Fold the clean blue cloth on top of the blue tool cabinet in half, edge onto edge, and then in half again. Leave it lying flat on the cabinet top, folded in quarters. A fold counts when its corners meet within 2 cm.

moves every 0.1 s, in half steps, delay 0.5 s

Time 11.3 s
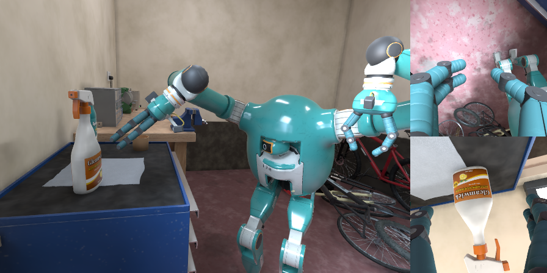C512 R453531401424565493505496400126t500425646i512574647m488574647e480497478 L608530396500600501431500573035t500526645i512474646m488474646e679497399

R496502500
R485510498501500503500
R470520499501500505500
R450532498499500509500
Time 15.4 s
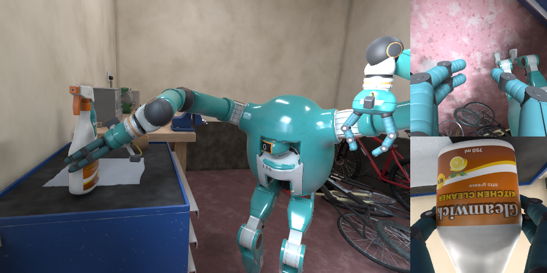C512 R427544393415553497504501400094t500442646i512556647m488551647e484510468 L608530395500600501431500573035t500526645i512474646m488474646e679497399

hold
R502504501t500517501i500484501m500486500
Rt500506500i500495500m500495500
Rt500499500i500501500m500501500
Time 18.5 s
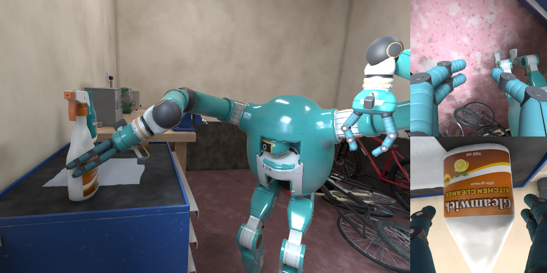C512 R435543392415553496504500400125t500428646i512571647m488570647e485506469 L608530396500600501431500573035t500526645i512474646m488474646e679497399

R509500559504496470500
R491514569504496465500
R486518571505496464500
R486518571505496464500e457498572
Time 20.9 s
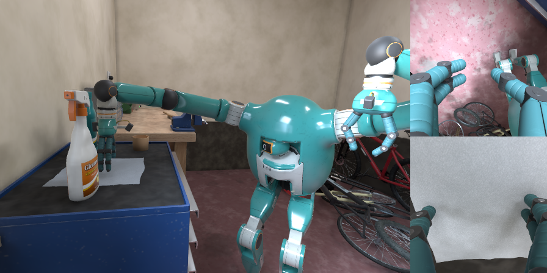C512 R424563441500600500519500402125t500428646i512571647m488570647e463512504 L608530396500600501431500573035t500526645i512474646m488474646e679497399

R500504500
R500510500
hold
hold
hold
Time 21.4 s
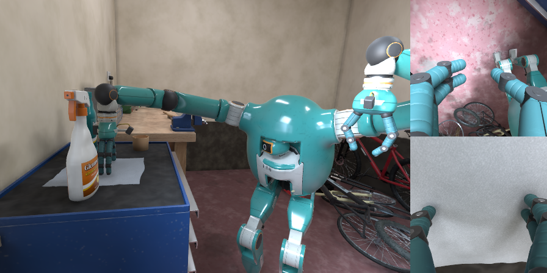C512 R424564441500600500519500402125t500428646i512571647m488570647e463512504 L608530396500600501431500573035t500526645i512474646m488474646e679497399

R510508511500498500500e497492524
R521510524
R530510536500498500500t500501500
R534508541500496500500
R536508545
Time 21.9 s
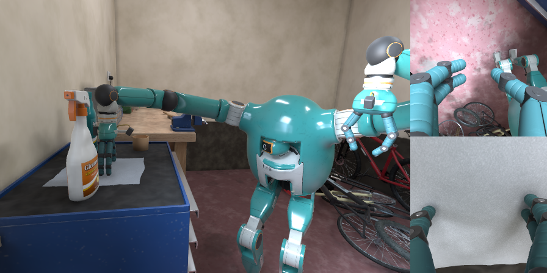C512 R424565441500600500519500402125t500428646i512571647m488570647e463512504 L608530396500600501431500573035t500526645i512474646m488474646e679497399

R539508544501498498500i500498501
R539508544501496498500m500498501
R537508543t500501500
R534504541502496497500m500497501
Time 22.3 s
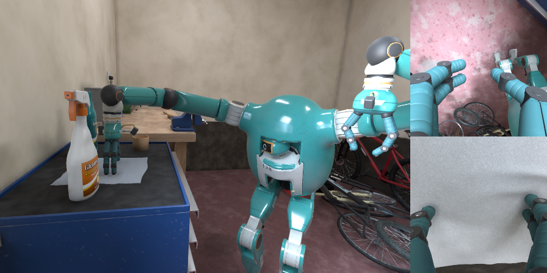C512 R428565446499600500521500402126t500428645i512571646m488572646e461510515 L609530396500600501431500573035t500526645i512474646m488474646e679497399

R530496536
R519470523501498498500i500498500
R507446509m500499500
R502446501i500501500m500501500
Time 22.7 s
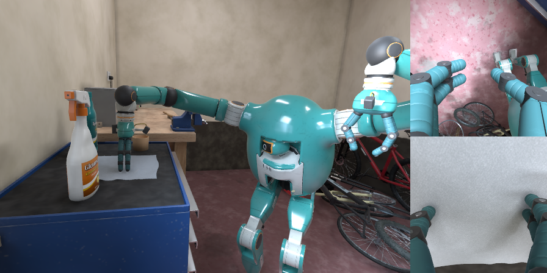C512 R436565455498600500524500403126t500428645i512572646m488572646e461508527 L608530396500600501431500573035t500526645i512474646m488474646e679497399

R500460500t500499500
R500478500i500501500
hold
hold
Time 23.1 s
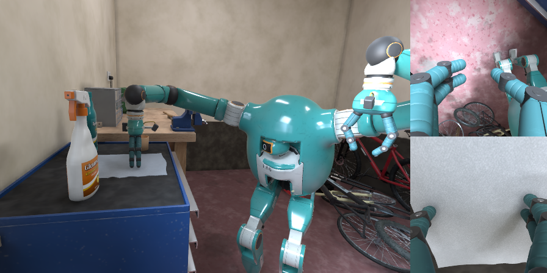C512 R441561461499600500525500403123t500429645i512569647m488569647e461506533 L608530396500600501431500573035t500526645i512474646m488474646e679497399

hold
R495498492t500509500i500492500m500492500 L484502504499502502500
R491498488499500502500t500513500i500489500m500489500 L463504511496504502500
R490498485498500503500t500511500i500489499m500490499 L439508517495506504500
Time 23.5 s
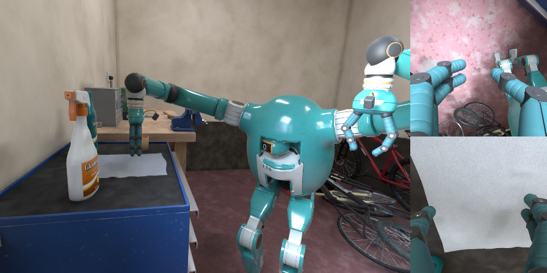C512 R441554461500600500525500403125t500428645i512571647m488571647e461505532 L608530396500600501431500573035t500526645i512474646m488474646e679497399

R488498486t500507500i500490499m500490499e502492489 L422510521494508506500
R486498480496500502500t500505500i500489500m500489500 L410510526494510506500
R483496474495500504500t500505500i500488500m500488500 L405510527493510508500e418488477
R480496472497498505500t500506500i500487500m500488500 L402512528493510508500e414490481
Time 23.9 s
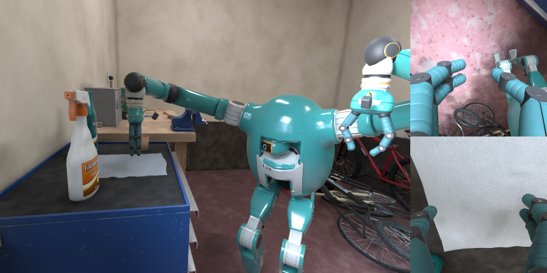C512 R440553459499600500525500403110t500436646i512563647m488563647e461506531 L605530397499600499432500574035t500526645i512474646m488474646e676497397

R478494471497498505500t500507500i500488500m500488500 L402512528493510508500e413492485
R477496468497500505500t500508500i500488500m500488500 L402514528494510510500
R477496468496500507500t500509500i500488500m500488500 L402512528494510510500
R477494465496500507500t500509500i500488500m500488500 L400512527493510508500
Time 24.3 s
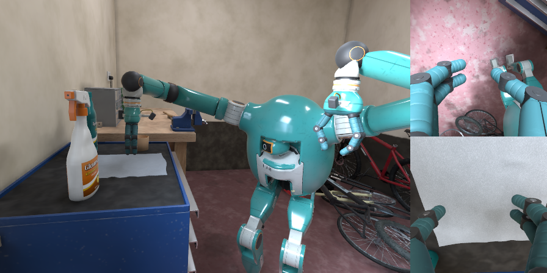C512 R437553455497600498525498403088t500445646i512550647m488550647e461505527 L586532402495600495437501578035t500526645i512474646m488474646e660495392

R475494464496500507500t500509500i500495500m500490500 L399512528493510508500
R473494463496500507500t500511500i500495500m500495500 L401512529492512509500e416496513
R475494464496498507500t500512500i500496500m500497500 L402512528492512509500
R475494464496498507500t500505500i500499500 L402512528492510509500
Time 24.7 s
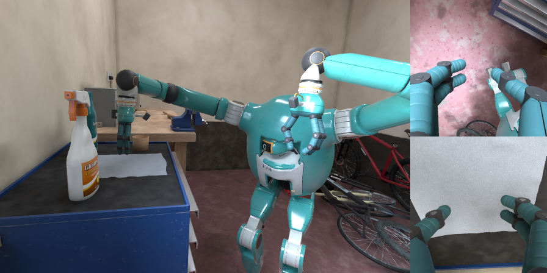C512 R432551447492600495526497404061t500455646i512533647m488534647e461505521 L562535409488599491444501583035t500526645i512474646m488474646e640494389

R475496464496500507500t500505499i500494499m500494499 L402514528492510509500
R476494462496500507500t500504500i500499500m500499500 L402512528492510509500
R475494464496500507500t500506499i500497499m500497499 L403510526492510509500
R475494464494500506500t500511497i500493498m500494498 L402512528492512509500
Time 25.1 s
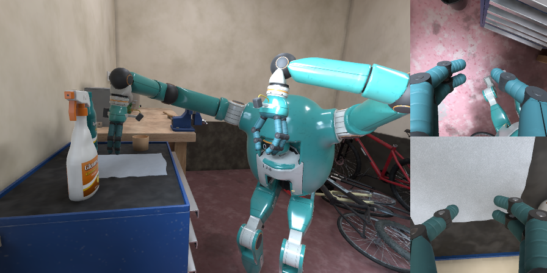C512 R427550440489599493527496404043t500466646i512527647m488527647e462505513 L543538414483598487450502587035t500526645i512474646m488474646e621494391

R475496464496500507500t500501500i500501500m500502500 L402512528492512509500
R477498468496498507500i500503501 L400512527492510509500
R478502471497498505500 L401510525492510509500
R481506477497500505500 L402510528493510508500
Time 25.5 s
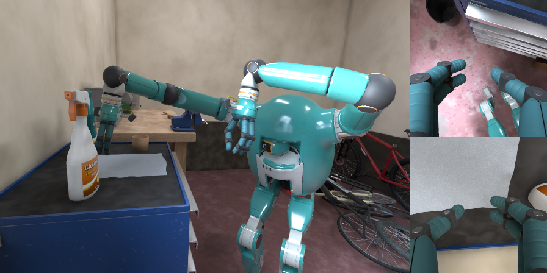C512 R421549431484598489527494404033t500473645i512524646m488523646e464506504 L519541421475595483457505590035t500526645i512474646m488474646e603496398

R486512480 L402512528495510509500
R487516483498500503500 L403512526492510509500
R489516484 L407514524492510509500
R492514490499500502500 L423524517495508509500
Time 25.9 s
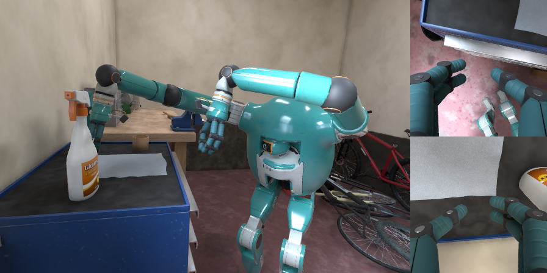C512 R416549424480597487528492404034t500474645i512525646m488525646e467507495 L497544427469593481465507593035t500526645i512474646m488474646e587498409

R496514495 L443534506497506505500
R498514499 L463536496
R498514499 L480530495
L491516495
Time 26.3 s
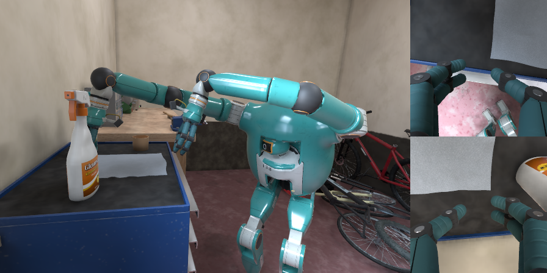C512 R413552421479597485528492404034t500474645i512525646m488525646e469509489 L477547432463590479471510595035t500526645i512474646m488474646e572502425

L499504497499500502500
L500500500
hold
hold
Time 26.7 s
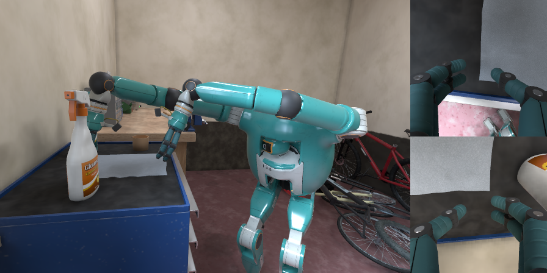C512 R413554421478597485528492404034t500474645i512525646m488525646e469510489 L470553432461590479473510596035t500526645i512474646m488474646e567508433

R508510502502500497500 L496510507
R514520504507500492500 L492520514
R519530507509500489500 L488528521
R522536506509500489500 L487532522
R518532506508500491500 L490532517
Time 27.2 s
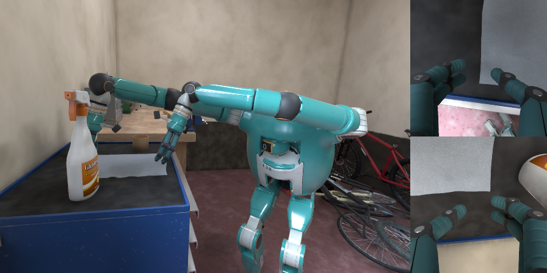C512 R413554420478596485529492405034t500474645i512525646m488525646e469510489 L470554432461589479472511596035t500526645i512474646m488474646e567508433

R511526502 L494528510
R504522500 L496524502
R502518501501500498500 L499520502
R500512500 L500512500
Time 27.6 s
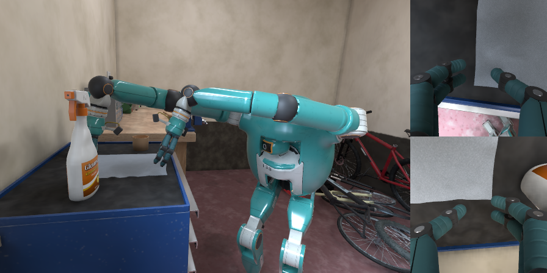C512 R416560422485598491528495404034t500474645i512525646m488525646e469513487 L467560436461590479472510596035t500526645i512474646m488474646e564511437

hold
hold
R500512500t500499501
Ri500500501
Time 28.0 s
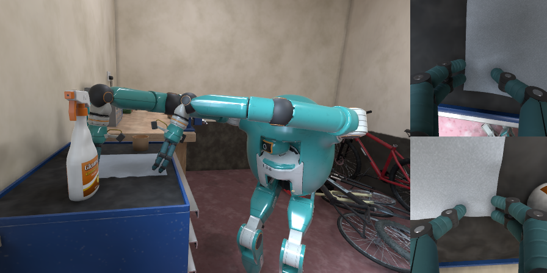C512 R418564422487599492528496404034t500474645i512526646m488525646e469515487 L467565437461589479472511596035t500526645i512474646m488474646e564514438

Rt500498501 L498504499
L498508499t500501501
Rt500498501 L498512499
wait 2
R498512499t500503501i500496501m500497501 Lt500497501i500503501m500503501
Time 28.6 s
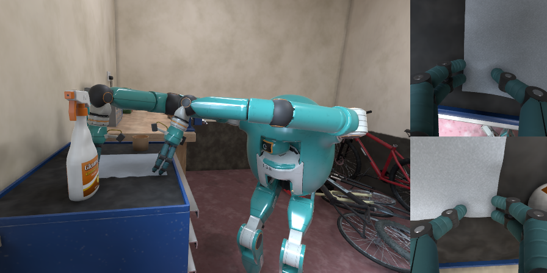C512 R418564422487599493528496404034t500474645i512525646m488525646e470515486 L467565437460589479472510596035t500526645i512474646m488474646e564514438

R498510499500500500500t500504500i500495500m500496500 L499512497497500498500t500496500i500504500m500504500
Rt500505500i500494500m500495500 L499512497495500497500t500496500i500505500m500505500
R499510497498500499500t500506500i500494500m500495500 L498512496495500497500t500495500i500505500m500505500
Ri500495500m500495500 L499512495495500497500i500505500m500505500
Rt500505500i500495500m500495500 L500512493492498498500t500496500i500505500m500505500
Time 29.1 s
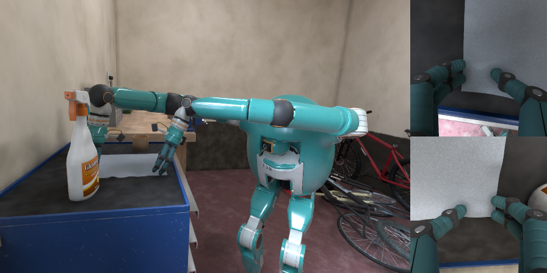C512 R418564422487599493528496404033t500475645i512525647m488525646e470515486 L467565438460589479472510596033t500525645i512475647m488475647e564514437

R498510496498500499500t500505500i500495500m500495500 L500512496492498498500t500496500i500505500m500505500
Rt500505500i500495500m500495500 L500512496493500496500t500496500i500505500m500505500
R497510498498500499500t500505500i500495500m500495500 L499512495493500496500t500496500i500505500m500505500
R499510497497500498500t500505500i500495500m500495500 L499512497491500495500t500497501i500505500m500505500
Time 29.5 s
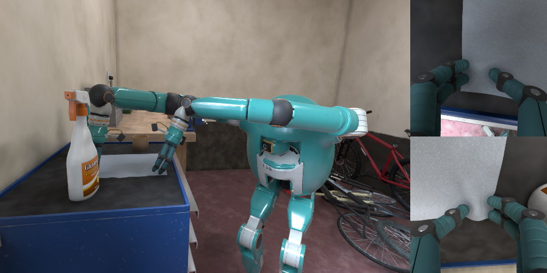C512 R418564423488599492528496404022t500479646i512518647m488519647e469515487 L467565438460589478473512596024t500521645i512481647m488480647e563514438

R499510497496500500500t500505500i500495500m500495500 L498510499490500497500t500497501i500505500m500505500
R498510499496500500500t500505500i500495500m500495500e491496515 L498510499489500496500t500497501i500505500m500506500
R498510499495500497500t500505500i500495500m500495500 L499512497487500495500t500496501i500505500m500506500
R497510498495500497500t500505500i500495500m500495500 L499510497487500495500t500496501i500505500m500506500
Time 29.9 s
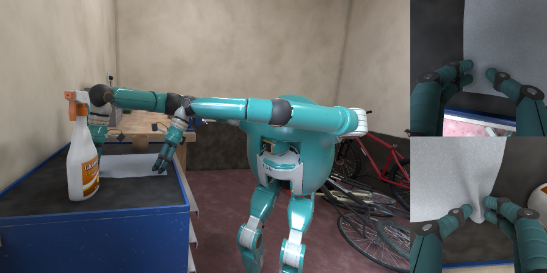C512 R418564422488599491528495404012t500484646i512513647m488513647e469515487 L467565438461588474472516595014t500517645i512486647m488486647e563514440

R497508498t500504500i500495500m500495500 Lt500496501i500506500m500506500
Rt500505500i500495500m500494500 L498508499497500498500t500496500i500506499m500506499
R499508497t500501500i500499500m500498499 L497506501t500495500i500505500m500507500
R498508499t500506497i500496498m500495497 L498506503t500494500
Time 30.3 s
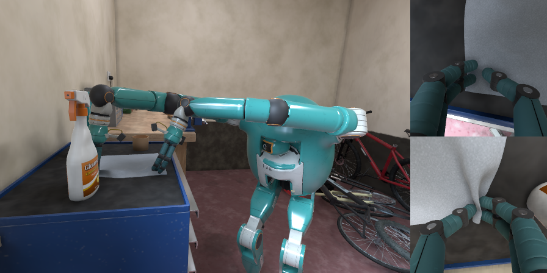C512 R418564423489599488527491404000t500490645i512507646m488508647e468514490 L467565438463587467473524593004t500512645i512492647m488491647e562514444

R498508499t500510496i500493497m500492496 L498506503m500505499
Rt500511495i500491496m500491496 Lt500496498i500504498
Lt500493496i500507496m500509496
Lt500490495i500509496m500511496
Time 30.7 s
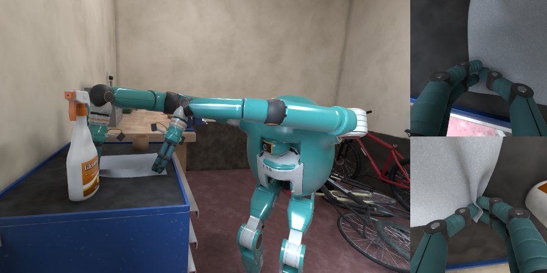C512 R418564422489599486527490404000t500491646i512505647m488505648e467514491 L467565437465586463473528592000t500507646i512498647m488495647e561515446

Lt500490495i500509496m500511495
hold
hold
hold
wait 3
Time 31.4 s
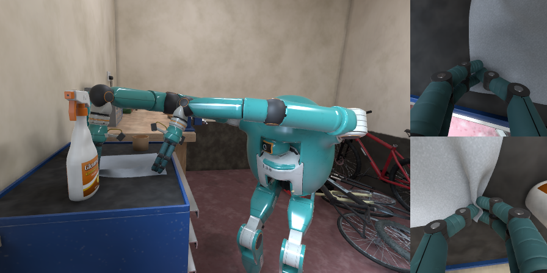C512 R418564422489599486527490404000t500492646i512505647m488505647e467514491 L467565437465586463473528592000t500504645i512498647m488497647e561514446

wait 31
L497500505507500500500
L497492505513500501500t500497497i500503497m500504497
L499482502519500504500t500510500i500489500m500489500
L498476499520500505500t500519500i500478501m500478501
L499480497519500504500i500482500m500481500
L498486499512500503500t500515500i500484499m500484499
L500492500506500501500i500491499
R498506499 Lt500505500i500494500m500495500
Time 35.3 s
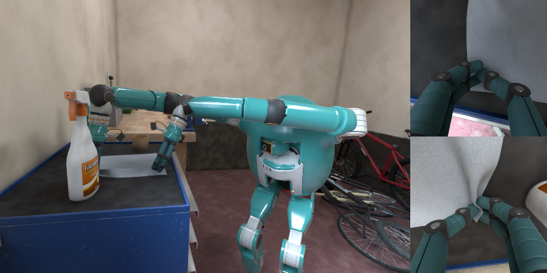C512 R418564422490599486527490404000t500492646i512505647m488505647e467514491 L467563438464588470473520594000t500506645i512497646m488496646e562513444

hold
hold
L498502499
hold
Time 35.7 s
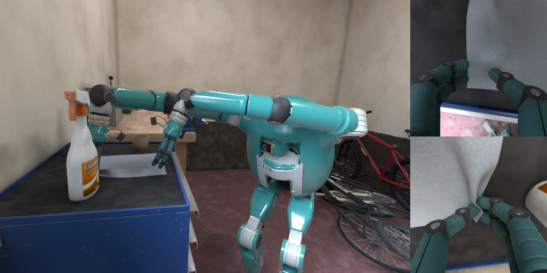C512 R418564422490599486527490404000t500492646i512505647m488505647e467514491 L466560438462590479472511595034t500526645i512476646m488475646e563512441

hold
hold
hold
hold
L498502499
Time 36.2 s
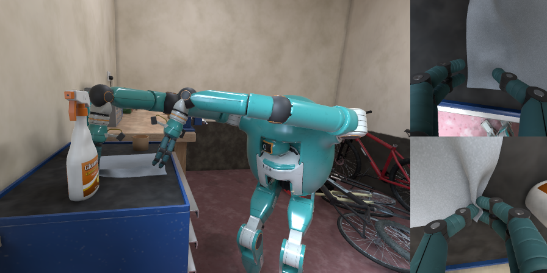C512 R418564422490599486527490404000t500492646i512505647m488505647e467514491 L466560438462590479472510595038t500528645i512473646m488473647e563512441

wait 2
L500502500
hold
L497506501500498500500
L497514505497496498500
L498520508495494497500
L497522505494494499500
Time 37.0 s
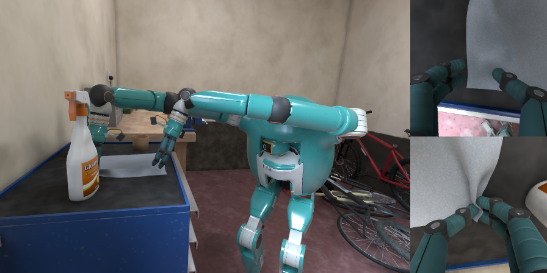C512 R418564422490599486527490404000t500492646i512505647m488505647e467514491 L466560438462590479472510595038t500528645i512473646m488473647e563512441

L497524501
L500524500
L500516500
hold
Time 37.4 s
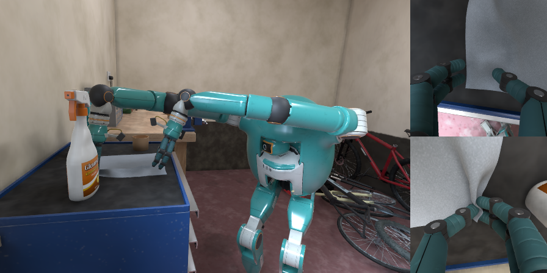C512 R418564422490599486527490404000t500492646i512505647m488505647e467514491 L466562438463590477470512595038t500528645i512473646m488473647e562513444

Lt500501501
L501514498
hold
Lt500502501
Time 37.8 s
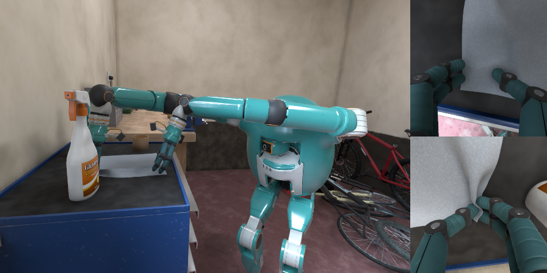C512 R418564422489599486527490404000t500492646i512505647m488505647e467514491 L466565439463589475468514594037t500527645i512473646m488473647e562515444

L499514497499500497500t500502502
L499514497501500498500t500503502
L499514497503500499500
hold
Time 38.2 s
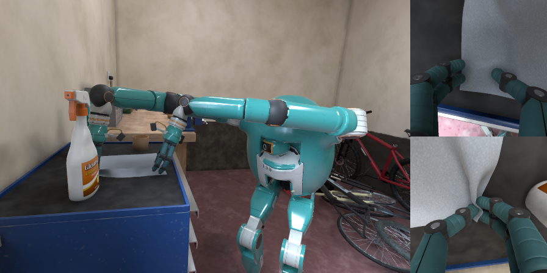C512 R418564422489599486527490404000t500492646i512505647m488505647e467514491 L466565439463589475468513594036t500527645i512473646m488473647e562515444

Lt500504502
hold
Lt500505502
L499514497498500496500t500496500i500505500m500505500
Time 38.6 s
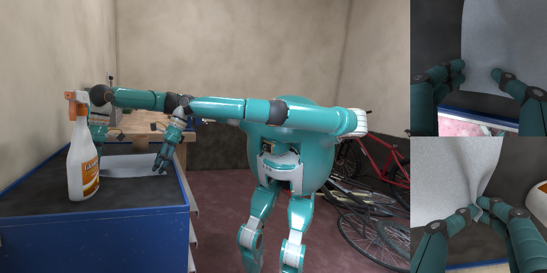C512 R418564422489598486527490404000t500492646i512505647m488505647e467514491 L466565439462590477468511594036t500526645i512473646m488473647e562515443

L499514497495500497500t500495500
L499514497493500496500t500495500i500505500m500505500
L500514496493500496500t500495500i500505500m500505500
L501514494t500495500i500504500m500504500
Lt500495499i500503499m500503499
Lt500489496i500508497m500508497
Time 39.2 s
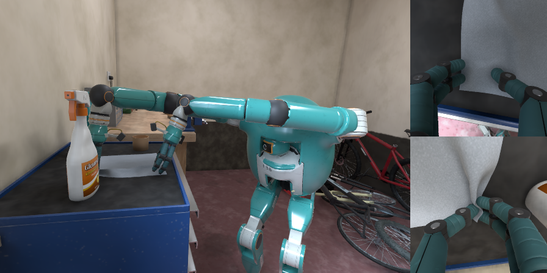C512 R418564422489598486527490404000t500492646i512505647m488505647e467514491 L466565439462590477468511594033t500525646i512475647m488475647e562515443

Lt500486495i500510497m500511497
Lt500489497m500508498
Lt500499500i500501500m500502500
L500498504t500506502i500495501m500497501
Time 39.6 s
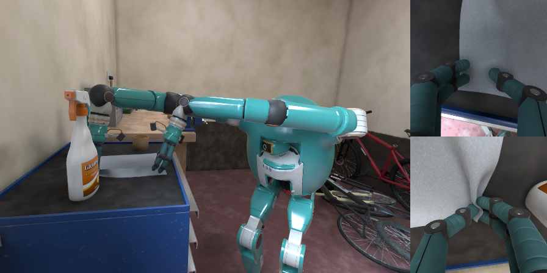C512 R418564422489598486527490404000t500492646i512505647m488505647e467514491 L466565440463589475469513594024t500521645i512481646m488481647e562515444

L500488504t500516504i500486503m500488503
L498480503504500500500t500521504i500480503m500481503
L501482505507500500500t500518502i500483501m500483501
L503490507509500501500i500489500
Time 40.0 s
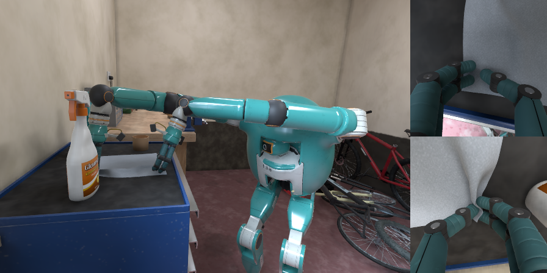C512 R418564422490599486527490404000t500492646i512505647m488505647e467514491 L466566438464589474468515594003t500509641i512490644m488487644e561515444

L501496505509500501500t500505500i500495500
Lm500498500
L499502502
hold
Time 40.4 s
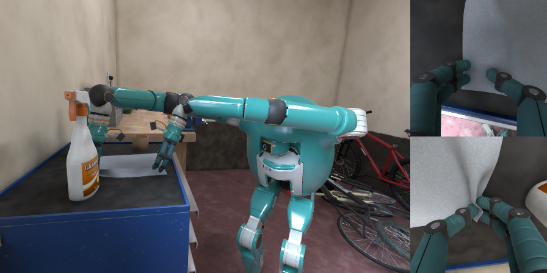C512 R418564422490599486527490404000t500492646i512505647m488505647e467514491 L466563440464590476469512594041t500529646i512472647m488472647e562513445

hold
L497510501
L498520503
L499522502
